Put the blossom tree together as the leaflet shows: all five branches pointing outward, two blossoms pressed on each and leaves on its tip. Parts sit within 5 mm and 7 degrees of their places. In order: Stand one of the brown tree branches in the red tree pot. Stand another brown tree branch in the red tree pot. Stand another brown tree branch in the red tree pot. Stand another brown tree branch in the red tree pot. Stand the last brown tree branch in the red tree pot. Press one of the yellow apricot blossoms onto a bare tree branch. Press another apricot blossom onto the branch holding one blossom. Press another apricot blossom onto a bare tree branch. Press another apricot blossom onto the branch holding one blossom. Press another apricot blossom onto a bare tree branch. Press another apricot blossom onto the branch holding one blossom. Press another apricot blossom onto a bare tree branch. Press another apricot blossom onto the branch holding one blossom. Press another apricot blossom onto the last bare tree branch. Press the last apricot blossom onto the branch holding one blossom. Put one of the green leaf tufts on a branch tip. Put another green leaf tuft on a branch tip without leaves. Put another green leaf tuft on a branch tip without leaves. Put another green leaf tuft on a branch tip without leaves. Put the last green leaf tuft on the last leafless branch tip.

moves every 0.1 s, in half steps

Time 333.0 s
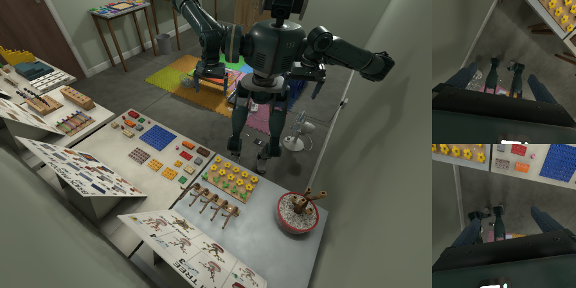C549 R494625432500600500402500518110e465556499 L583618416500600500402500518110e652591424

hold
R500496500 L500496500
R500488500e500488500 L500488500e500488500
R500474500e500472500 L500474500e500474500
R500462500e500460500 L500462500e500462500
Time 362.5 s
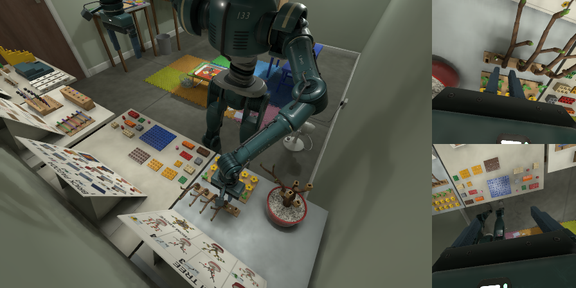C549 R416584436500600500417500556110e417515510 L510674332501600500417500555020e566581364

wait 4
L502500500
hold
hold
hold
L500506500
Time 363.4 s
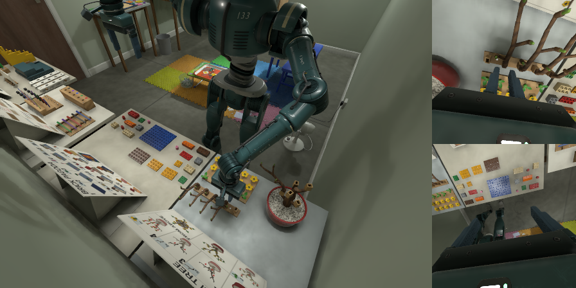C549 R416584436500600500417500556110e417515510 L511674332501600500417500556020e566581364

L498518502
L496532502
L498544502
L500546500
L500538500498500502500
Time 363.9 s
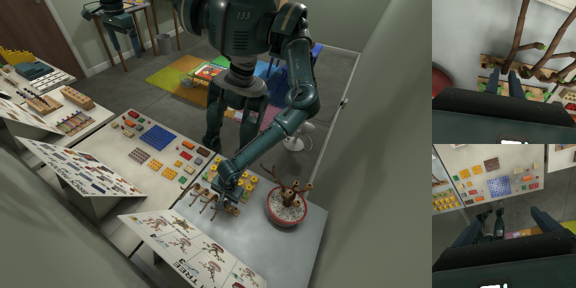C549 R416584436500600500417500556110e417515510 L510684332500600500417500556020e563586365

L500524500
L502512500
L500504500
hold
hold
L500498500500500500486
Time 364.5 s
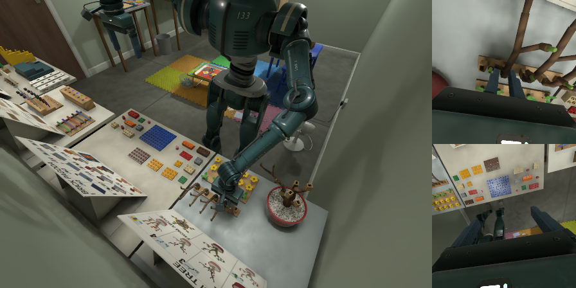C549 R416584436500600500417500556110e417515510 L510686332500600500417500556020e562589366

hold
hold
hold
L500496500
L500478500
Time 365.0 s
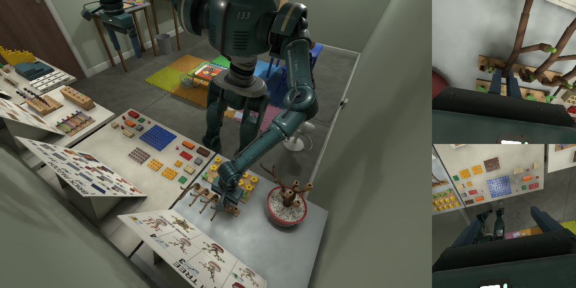C549 R416584436500600500417500556110e417515510 L510686332500600500417500556011e563588366

L500456500
L502434498500498498500
L512418497502494498500e531448489
L536408493502486500500e553436492
L561406489500476500500
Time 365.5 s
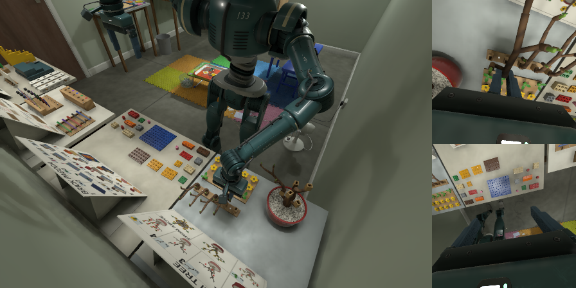C549 R416584436500600500417500556110e417515510 L513668331500600500414500551011e571577363

L579406486500468500500
L589412485502462500500
L597420482502456500500
L601430482502452500500
L609438479502452500500
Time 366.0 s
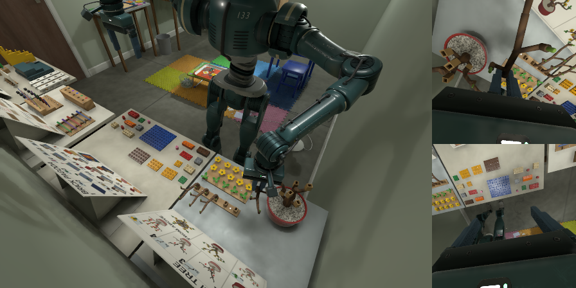C549 R416584436500600500417500556110e417515510 L537645327500600500402500517011e595566367

L615452479500454498500e575480536
L619476478500458498500
L611502481500464500500
L593534482500472500500
L567554486500482498500
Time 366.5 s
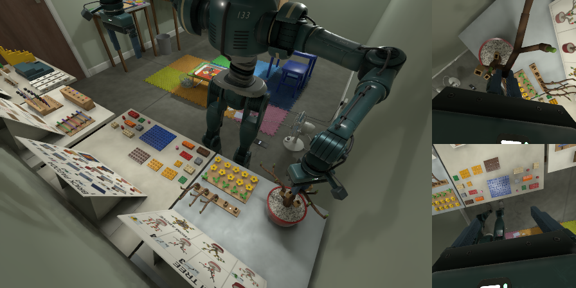C549 R416584436500600500417500556110e417515510 L565642321500600500402500482011e612565376

L536550493500490498500
L512534497
L500516498
L498506500500500500500
hold
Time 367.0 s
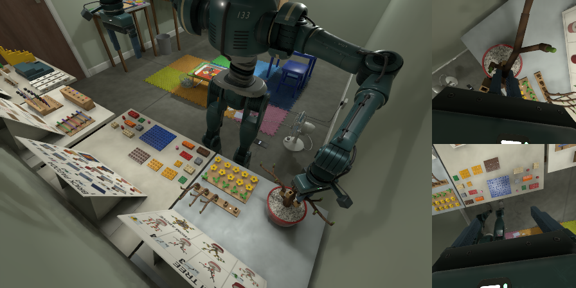C549 R416584436500600500417500556110e417515510 L570650320501600500403501477011e612567376

hold
L500500500
L500504500
L500510498
L500514498
L500516500
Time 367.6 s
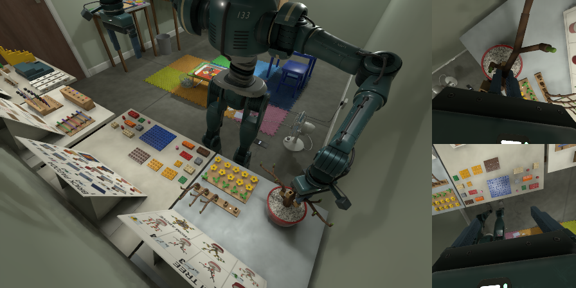C549 R416584436500600500417500556110e417515510 L570652320501600500403500477011e611568375

L498520502
L498522500
L500522500
L500518500
L500510500
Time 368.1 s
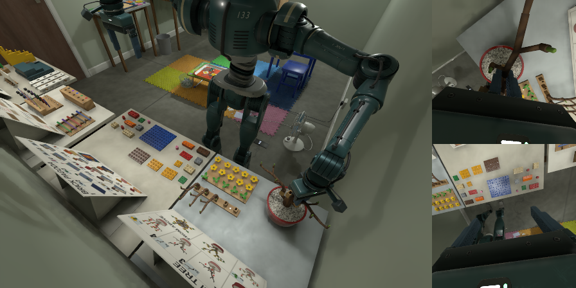C549 R416584436500600499417500556110e417515510 L570656320501600500403500477011e610569375

hold
hold
L500502498
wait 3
L500500500
hold
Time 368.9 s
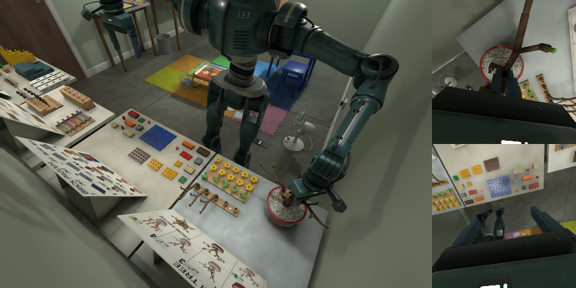C549 R416584436500600500417500556110e417515510 L570656320501600500403501477011e610569374

hold
hold
L500500500500500500514
L500500500500500500509
hold
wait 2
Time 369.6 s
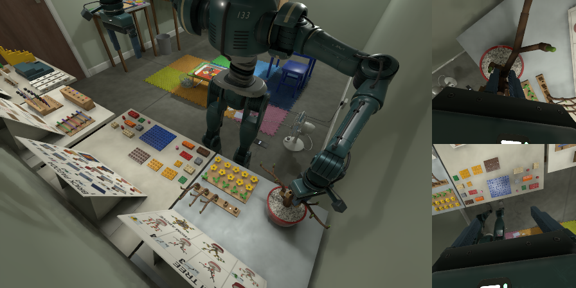C549 R416584436500600500417500556110e417515510 L570656320501600500403501477020e610569375

L500488500
L500474500
L500456500
L498442500
L478442506500502500500
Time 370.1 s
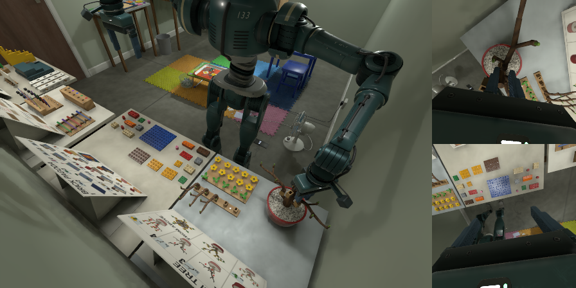C549 R416584436500600500417500556110e417515510 L570648320500600500403500477020e612567376

L455454512500508500500
L421468518500518500500
L396478527500526500500e458488473
L382494530502532500500e441488467
L380510530502538500500e433496465
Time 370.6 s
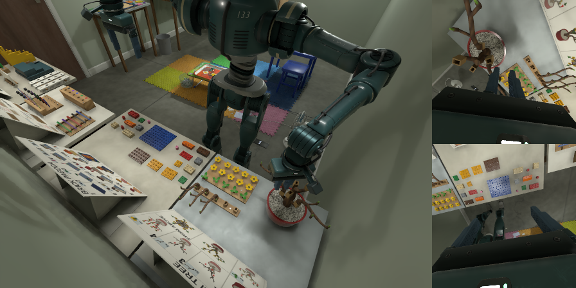C549 R416584436500600500417500556110e417515510 L548640326500600500400500495020e604564371

L382526528500542500500e425508466
L384538528500542502500e419514468
L388550527500542502500e412518473
L394556527500542500500
L400566526500540500500
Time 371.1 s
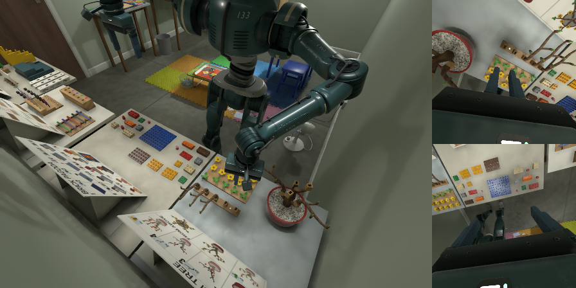C549 R416584436500600500417500556110e417515510 L519651334501600500406500533020e581568364

L406576524500536502500
L423584518500530502500
L447584514498522500500
L473568508498512500500e458536507
L490546501e478520506
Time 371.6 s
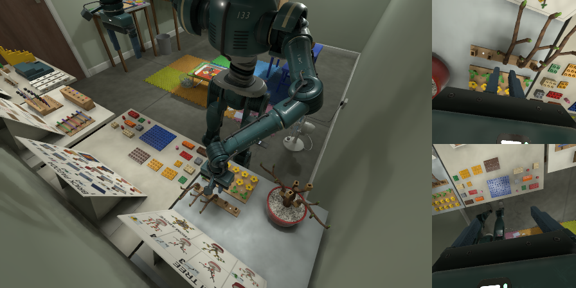C549 R416584436500600500417500556110e417515510 L501671339501600500416500555020e562581364

L498522498
L500508500500500500500
hold
hold
hold
L500512500
